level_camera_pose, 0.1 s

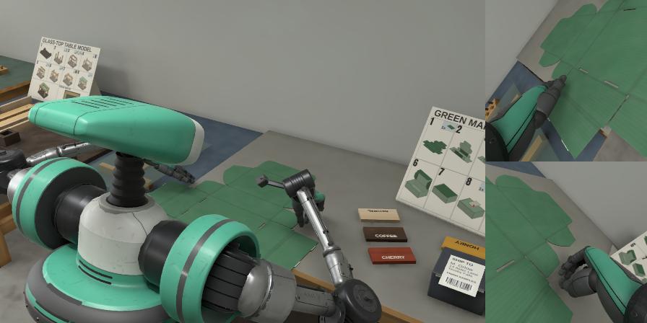R 152 798 1111, 2 100 5, 38 -5 93, 3, tips 15 38 124, 24 56 125, 6 56 125, -10 40 66, -22 39 60. L -263 803 1290, -12 99 -8, -84 -14 -53, 28, tips 56 -104 74, 27 -141 100, 5 -154 102, -17 -145 97, -40 -123 85. Base. Camera 1629, -1 48 88, 100 2 0
R538700528502600505538495593003t500500500i500500500m500500500r500500500l500500500 L434701572488599492416486447028t500500500i500500500m500500500r500500500l500500500 B500500500

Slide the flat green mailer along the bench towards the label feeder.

R537702529502600505538495592003t500499500i500499500m500499500 L434704573488599493416486447029i500498497
